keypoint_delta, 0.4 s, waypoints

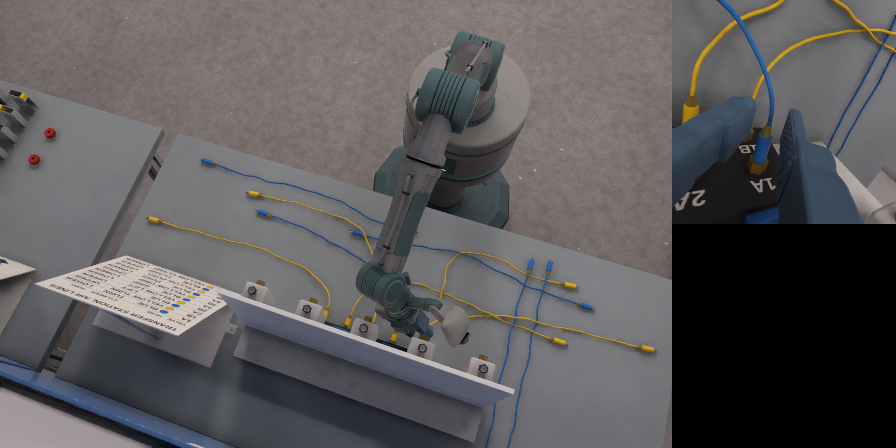R 140 1341 270, 43 88 -21, 84 -47 -27, 26. Base. Camera 1437, -4 93 37, 100 5 0

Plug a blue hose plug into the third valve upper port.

R506454553494501496492502490 B500500500
